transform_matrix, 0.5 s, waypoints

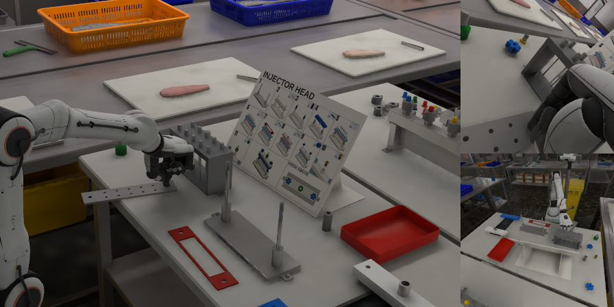R 624 170 872, 13 4 -99, 93 34 14, 0, tips 30 63 114, 24 69 177, 9 62 106, -14 57 94, -31 55 85. Base. Camera -390 -1099 1811, 62 63 -46, 72 -69 4
matrix: -0.339 0.932 0.131 0.624 0.941 0.336 0.045 0.170 -0.002 0.139 -0.990 0.872; gripper: 0.000; thumb: 0.030 0.063 0.114; index: 0.024 0.069 0.177; middle: 0.009 0.062 0.106; ring: -0.014 0.057 0.094; little: -0.031 0.055 0.085
base: 0.000 0.000 0.000

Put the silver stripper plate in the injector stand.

matrix: -0.340 0.931 0.129 0.624 0.940 0.337 0.048 0.179 0.001 0.138 -0.990 0.870; index: 0.025 0.063 0.174
